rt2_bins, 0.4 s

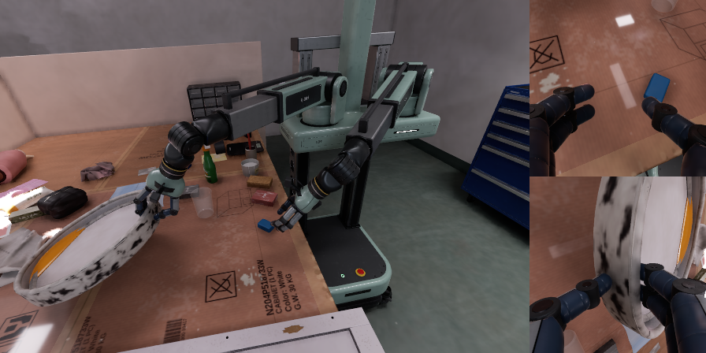R 390 -761 209, -7 -55 -83, -13 -82 55, 12, tips 0 -14 143, 12 15 147, -12 15 148. L 386 -414 123, -26 -63 -73, -92 39 0, 47, tips 0 33 146, 12 -31 147, -12 -31 147. Camera 933 -530 601, -85 12 -51, 17 98 -5

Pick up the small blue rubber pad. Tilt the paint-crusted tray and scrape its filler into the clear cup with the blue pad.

0 128 128 128 126 128 128 255 128 127 129 128 128 128 128 128 128 86 120 106 127 129 72 134 128 128 128 128 128 128 128 128 128
